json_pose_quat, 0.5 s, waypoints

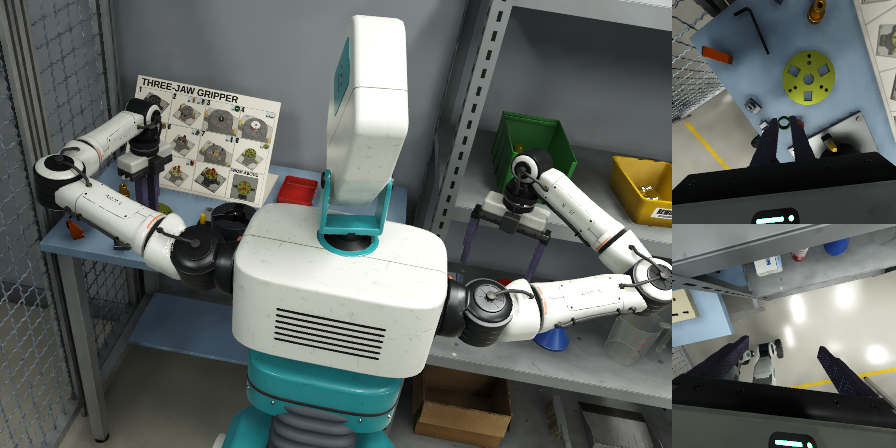R 349 -320 182, 0 0 -100, -34 -94 0, 128. L 440 511 92, 0 1 -100, 93 -37 0, 22. Base. Camera -704 -26 969, 81 5 -58, 15 -98 12
{"right": {"position": [0.349, -0.320, 0.182], "rotation": [0.001, 0.985, -0.171, -0.002], "gripper": 0.128}, "left": {"position": [0.440, 0.511, 0.092], "rotation": [0.003, -0.828, -0.561, -0.001], "gripper": 0.022}, "base": [0.000, 0.000, 0.000]}

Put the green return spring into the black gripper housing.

{"left": {"position": [0.495, 0.319, 0.126], "rotation": [-0.003, -0.791, -0.612, 0.000], "gripper": 0.000}}
